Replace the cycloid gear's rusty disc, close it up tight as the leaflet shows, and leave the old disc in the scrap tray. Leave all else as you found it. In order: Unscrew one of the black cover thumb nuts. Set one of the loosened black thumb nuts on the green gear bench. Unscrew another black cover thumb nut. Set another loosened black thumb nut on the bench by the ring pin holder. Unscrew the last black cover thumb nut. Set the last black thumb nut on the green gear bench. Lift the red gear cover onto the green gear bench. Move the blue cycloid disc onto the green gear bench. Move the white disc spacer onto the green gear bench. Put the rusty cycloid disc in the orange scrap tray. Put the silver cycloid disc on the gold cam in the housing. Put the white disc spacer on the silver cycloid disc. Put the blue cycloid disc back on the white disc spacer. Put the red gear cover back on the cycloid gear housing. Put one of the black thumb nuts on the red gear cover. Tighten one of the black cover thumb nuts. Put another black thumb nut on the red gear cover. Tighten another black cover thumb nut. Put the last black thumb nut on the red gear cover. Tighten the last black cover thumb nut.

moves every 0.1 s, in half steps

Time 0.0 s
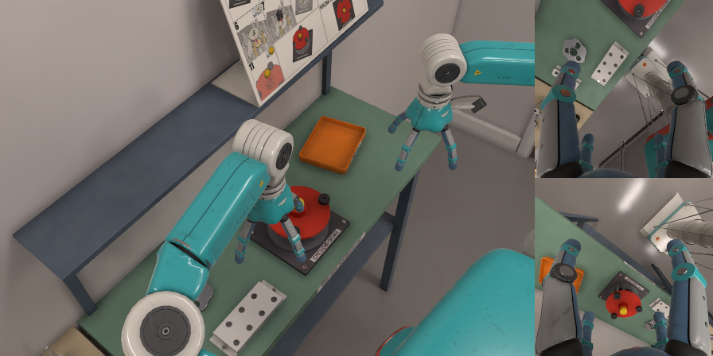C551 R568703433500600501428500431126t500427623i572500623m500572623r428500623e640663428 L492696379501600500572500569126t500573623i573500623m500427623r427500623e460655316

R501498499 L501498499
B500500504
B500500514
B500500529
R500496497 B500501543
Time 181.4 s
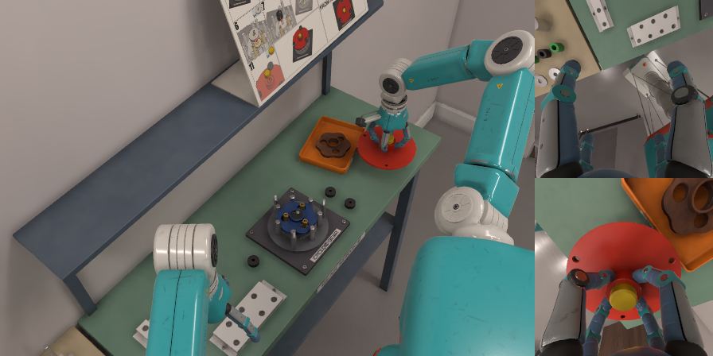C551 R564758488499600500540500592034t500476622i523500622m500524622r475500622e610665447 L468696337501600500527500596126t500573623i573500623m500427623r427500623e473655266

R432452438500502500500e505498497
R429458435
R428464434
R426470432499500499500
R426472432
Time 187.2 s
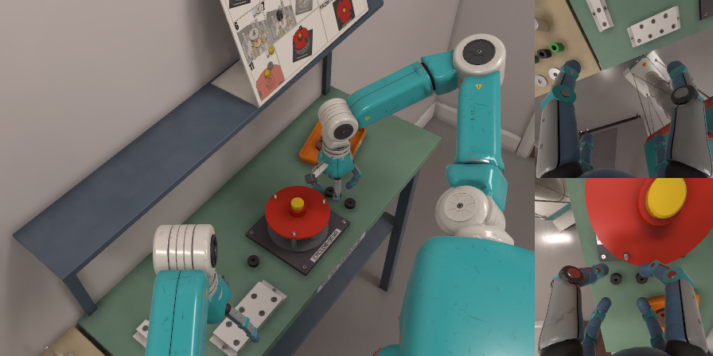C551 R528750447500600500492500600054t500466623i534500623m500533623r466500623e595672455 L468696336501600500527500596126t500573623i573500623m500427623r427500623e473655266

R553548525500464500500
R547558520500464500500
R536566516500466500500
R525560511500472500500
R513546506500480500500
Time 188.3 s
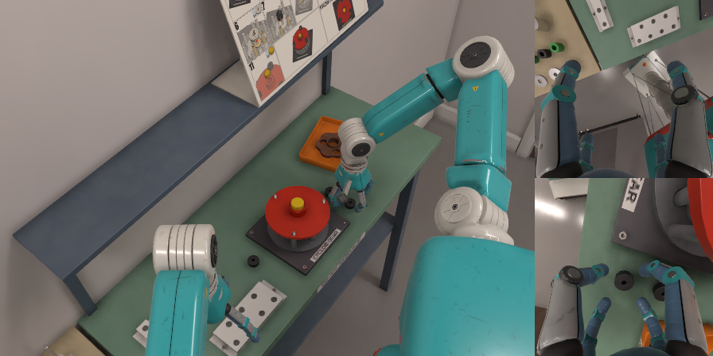C551 R538769452500600500460500592053t500466623i534500623m500533623r466500623e598673455 L468696336501600500527500596126t500573623i573500623m500427623r427500623e473655266

R501512501t500505500
R501518501499498501500t500505500i495500500m500496500r504500500
R501518499i496500500m500496500r504500500
R501512499500500500500m500498500r502500500
Rt500508497i488500496m500489497r512500497
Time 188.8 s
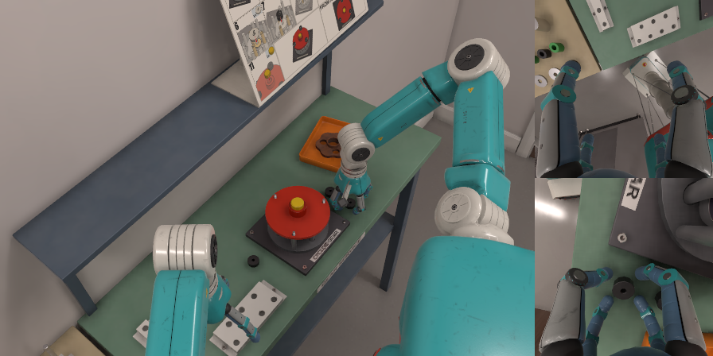C551 R538773452500600500460500592042t500473623i527500623m500528623r471500623e596675456 L468696336501600500527500596126t500573623i573500623m500427623r427500623e473655266

Rt500501500i499500500m500499500r501500500
Rm500500501r500500501
Rt500498502i502500502m500502502r498500502
Rt500504501i497500501m500497501r503500501
Rt500505500r505500500
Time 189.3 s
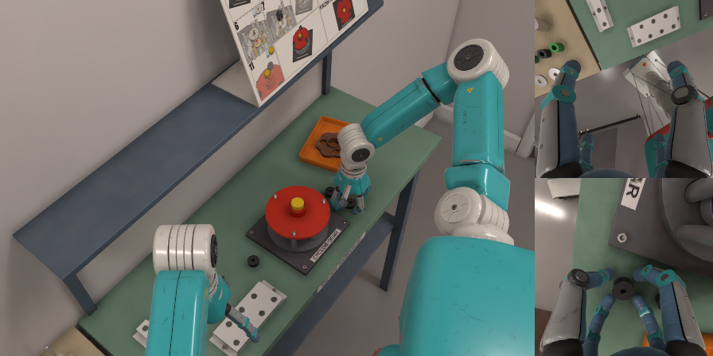C551 R538773452500600500460500592036t500475624i524500623m500525623r475500623e596675456 L468696336501600500527500596126t500573623i573500623m500427623r427500623e473655266

Rt500506500i495500500m500495500r506500500
Rt500506500i495500500m500495500r506500500
Rt500505500i495500500m500495500r505500500
Rt500506500i495500500m500495500r506500500
Rt500502499i498500499m500498499r503500499
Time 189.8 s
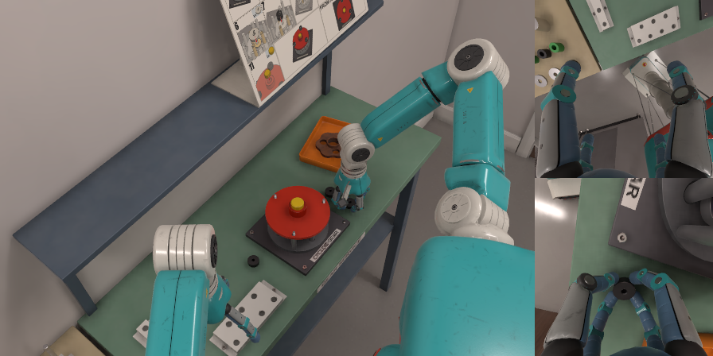C551 R538773452500600500460500592024t500482624i519500624m500520624r481500624e596675456 L468696336501600500527500596126t500573623i573500623m500427623r427500623e473655266

Rt500508496i489500495m500489495r512500495
Rt500514492i481500489m500480489r520500489
Rt500517491i477500487m500476487r524500486
R503496500t500516491m500477487
R501492499
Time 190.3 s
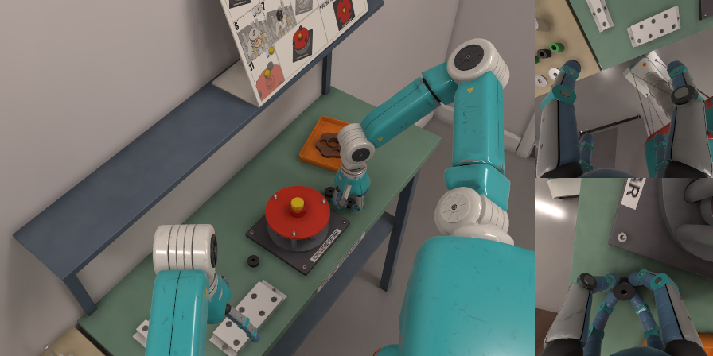C551 R539773452500600500460500592021t500484623i517500623m500518623r482500623e596675456 L468696336501600500527500596126t500573623i573500623m500427623r427500623e473655266

R499478499500488500500r522500487
R497460497500474500500
R491442492500452500500
R481426486500430500500
R468424479500416500500
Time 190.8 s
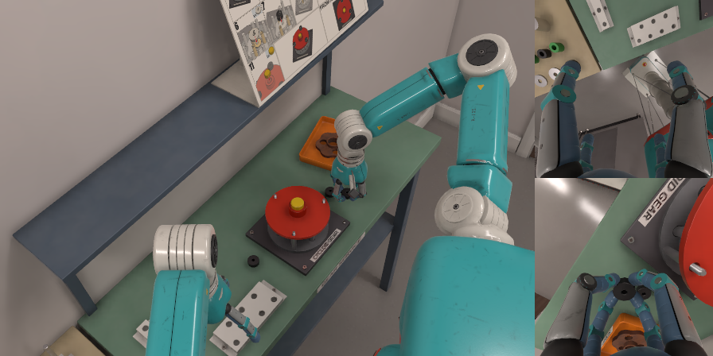C551 R535759450500600500425500566021t500484623i517500623m500518623r482500623e599671454 L468696336501600500527500596126t500573623i573500623m500427623r427500623e473655266

R460430473500412500500
R451442468500416500500
R447454464500420500500
R454476470500438500500
R469498481500462500500
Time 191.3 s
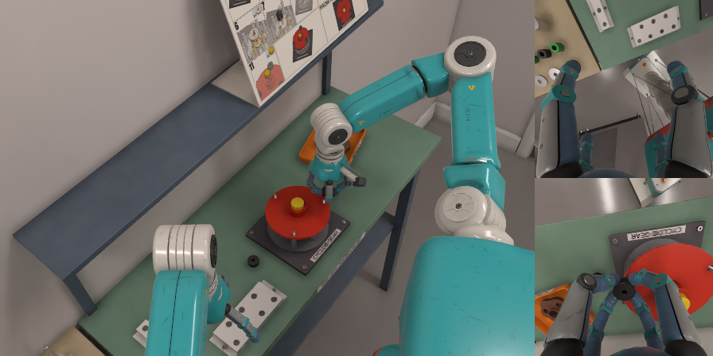C551 R522748441500600500400500502021t500484623i517500623m500518623r482500623e591674456 L468696336501600500527500596126t500573623i573500623m500427623r427500623e473655266

R484506488499480501500
hold
hold
hold
R503498500
R504502498
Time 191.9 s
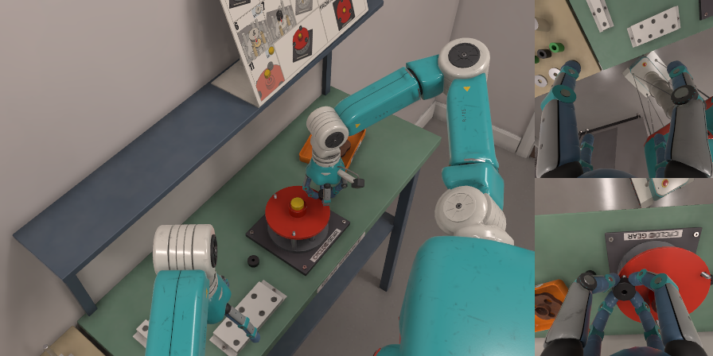C551 R521749440500600500400500497021t500484623i517500623m500518623r482500623e589675457 L468696336501600500527500596126t500573623i573500623m500427623r427500623e473655266

R504506498
R503508500
R501508499
R501508499
R503508500
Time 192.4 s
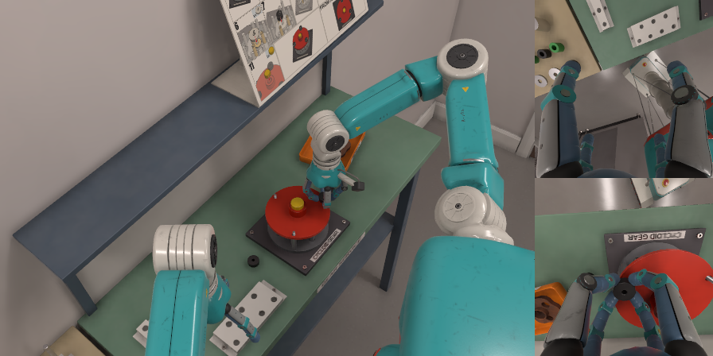C551 R521752440499600500400499497021t500484623i517500623m500518623r482500623e589676457 L468696336501600500527500596126t500573623i573500623m500427623r427500623e473655266

R503504500
hold
R504498498
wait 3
R504498498500506497500
R504498498500518497500
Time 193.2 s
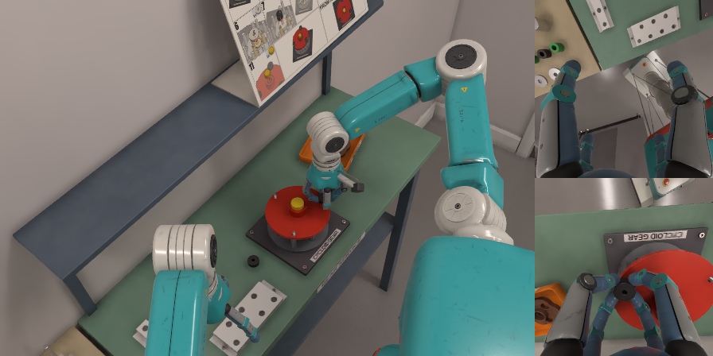C551 R521752440500600500400500498021t500484623i517500623m500519623r482500623e588677458 L468696336501600500527500596126t500573623i573500623m500427623r427500623e473655266

R504498498500532500500
R504498498500562500500e497490497
R504498498500590500500
R504498498500604500500
R504498498500606500500
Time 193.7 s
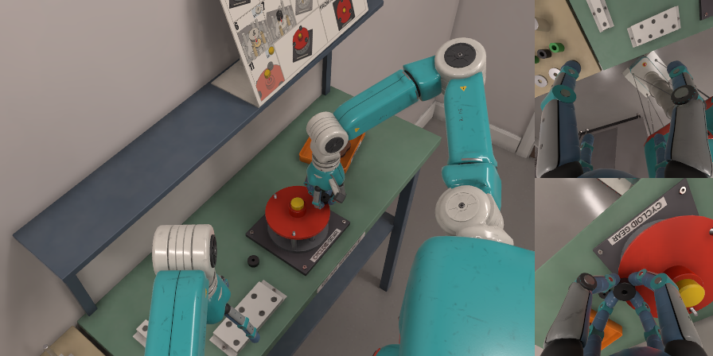C551 R521752440500600500419500559021t500484623i517500623m500519623r483500623e588675457 L468696336501600500527500596126t500573623i573500623m500427623r427500623e473655266

R504498498501604499500
R504498498501606499500
R504498498500606500500
R504498498500606500500
R504498498500606500500
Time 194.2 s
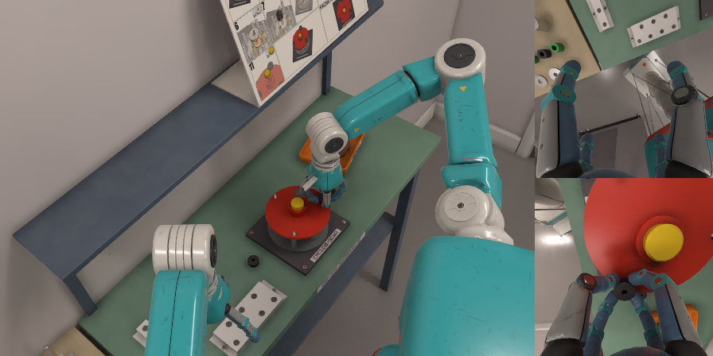C551 R521753440500600500506500600021t500484623i517500623m500518623r483500623e588676458 L468696337501600500527500596126t500573623i573500623m500427623r427500623e473655266

R504498498500606500500
R504498498500604500500
R504498498501604499500
R504498498501606499500
R506498500500606500500
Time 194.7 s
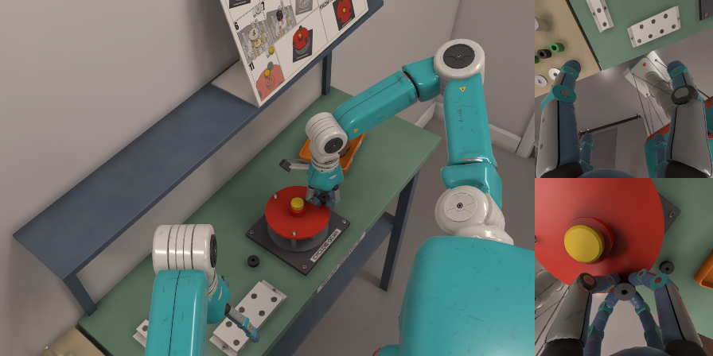C551 R521753440500600500587500550021t500484623i517500623m500518623r483500623e588676458 L468696337501600500527500596126t500573623i573500623m500427623r427500623e473655266

R506498500500606500500
R504498498500606500500
R504498498500606500500
R504498498499606499500
R504498498499606499500
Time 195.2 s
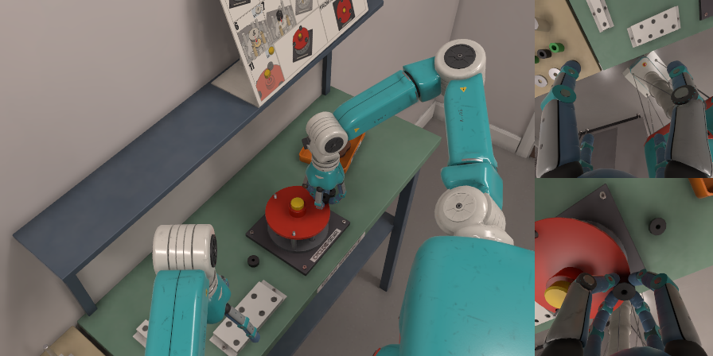C551 R521753440499600500589500454021t500483623i517500623m500518623r483500623e588676458 L468696337501600500527500596126t500573623i573500623m500427623r427500623e473655266

R504498498501606499500
R505498497501606499500
R505498497500604500500e497492497
R504498498500604500500
R504498498500606500500
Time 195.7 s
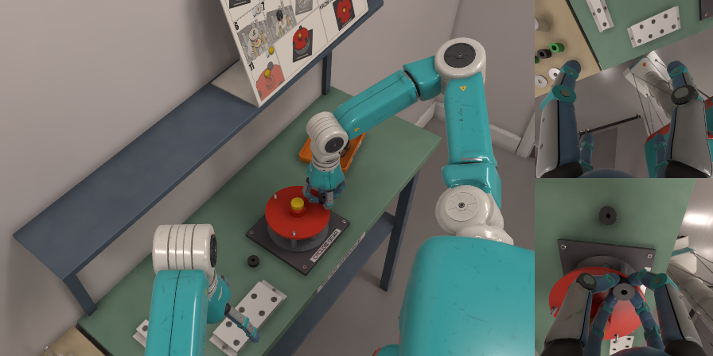C551 R521753441500600500520500402021t500484623i517500623m500518623r482500623e588675457 L468696337501600500527500596126t500573623i573500623m500427623r427500623e473655266

R504498498499606499500
R504498498499606499500
R504498498501606499500
R504498498501596499500
R504498498500560500500
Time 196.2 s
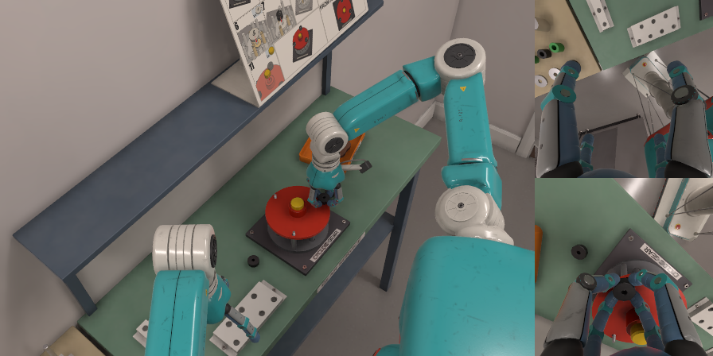C551 R521753440500600500423500436021t500484623i517500623m500518623r482500623e588676458 L468696336501600500527500596126t500573623i573500623m500427623r427500623e473655266

hold
hold
R504498498500500500500
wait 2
R504498498499498499500t500512494i484500491m500483491r517500491
R504498498499494499500t500504499i494500498m500494498r506500498
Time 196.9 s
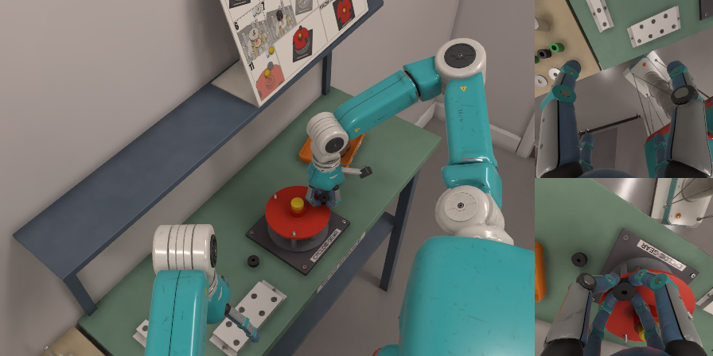C551 R521753440500600500417500444021t500484623i517500623m500518623r482500623e588676457 L468696336501600500527500596126t500573623i573500623m500427623r427500623e473655266

R504498498500482500500t500499500i501500500m500501500r499500500
R504498498500466500500t500498500i502500500m500502500r498500500
R503500500500436500500t500497500i503500500m500503500r497500500
R501498499500408500500t500496500i504500500m500503500r497500500
R500496497499394501500t500495499i504500500m500503499r497500499
